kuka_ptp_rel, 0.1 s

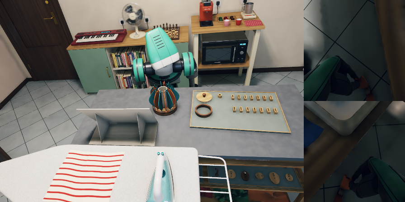R joints 32 6 -36 51 -2 -38 133, 441 -89 129, 22 61 -76, 6 -79 -61, 0, tips 16 40 123, 16 54 124, 7 45 63, -10 43 56, -22 41 51. L joints 31 8 -40 55 -1 -43 151, 425 87 131, 33 -56 -76, 18 -76 63, 0, tips 15 -39 125, 17 -53 125, 6 -45 62, -10 -43 56, -22 -42 51. Torso joints 5. Base. Camera 1666 -12 1764, -77 -7 -63, 2 99 -13

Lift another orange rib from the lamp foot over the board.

R: PTP_REL {A1 -0.11, A2 0.13, A3 0.01, A4 0.19, A5 0.30, A6 0.07, A7 -0.20}
L: PTP_REL {A1 -0.08, A2 0.00, A3 0.00, A4 0.09, A5 -0.07, A6 -0.04, A7 0.04}
L: SET_thumb({thumb_x 0.6, thumb_y -0.9, thumb_z -0.5})
